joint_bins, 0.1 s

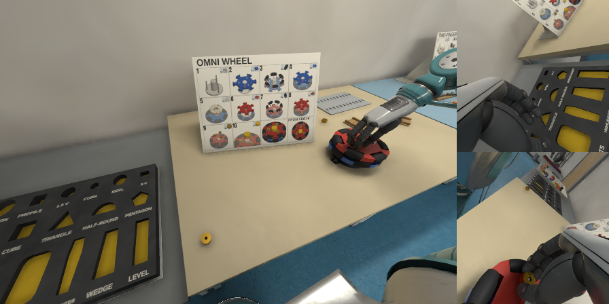R joints 103 99 -78 85 129 -97 -83, 365 -522 85, 0 4 -100, 24 97 4, 13, tips 16 34 123, 23 62 125, 6 62 124. L joints -28 79 83 130 111 -89 1, 363 361 173, 0 0 -100, -82 58 0, 31, tips 15 -24 125, 24 -70 126, 6 -70 125. Torso joints 176. Base. Head -23 44. Camera 203 -31 381, 66 -27 -70, -38 -92 0

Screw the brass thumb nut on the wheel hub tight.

127 138 129 142 124 146 149 0 127 122 131 129 130 129 128 130 129 128 128 128 128 128 128 128 83 128 128 128 128 128 128 128 128 128 128 128 128 128 128 128
